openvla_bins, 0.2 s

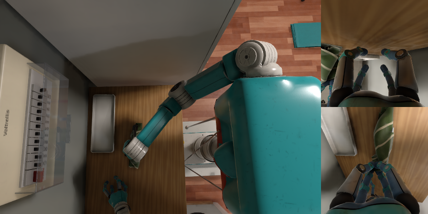R -132 190 972, -21 17 96, 65 76 0, 4, tips 0 -7 125, 6 0 124, 0 10 123, -8 0 128. L -225 363 1018, -40 -53 75, -36 84 40, 46, tips 0 29 123, 29 0 123, 0 -30 123, -30 0 123. Base. Camera 1111, 0 -18 -98

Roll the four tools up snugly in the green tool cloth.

156 131 133 127 128 127 0 128 128 128 128 128 128 128 128 128 128 128 128 128 128 128 128 128 128 92 128 128 128 128 128 128 128 128 128 128 128 128 128 128 128
